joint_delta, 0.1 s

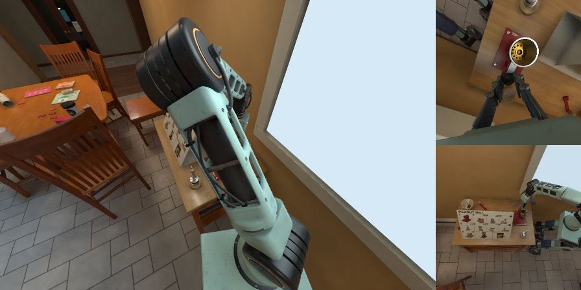R joints -46 37 -62 112 41 56 174, 473 -15 163, 0 1 -100, 50 86 1, 26. Torso joints 344. Base. Head -8 48. Camera -2 124 699, 66 -9 -74, -13 -99 0

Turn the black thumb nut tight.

R499501498500502501499515
